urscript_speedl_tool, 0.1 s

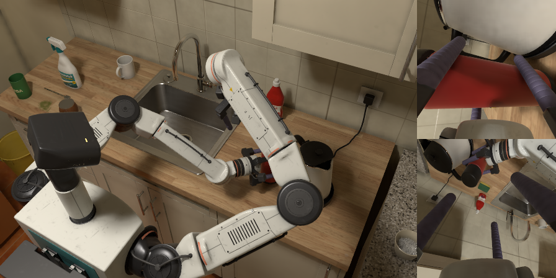R 58 901 927, 21 94 27, -68 34 -64, 114. L 196 1200 976, 93 15 33, 5 85 -52, 101. Camera 1328, -4 74 67, 100 6 0

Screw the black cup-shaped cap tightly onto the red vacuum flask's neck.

speedl(in_tool([0.000, 0.000, 0.000, 0.00, 0.00, 0.00]), a=5) # right
rq_move(5) # right
speedl(in_tool([-0.020, 0.028, 0.003, 0.00, 0.00, 0.00]), a=5) # left
rq_move(53) # left
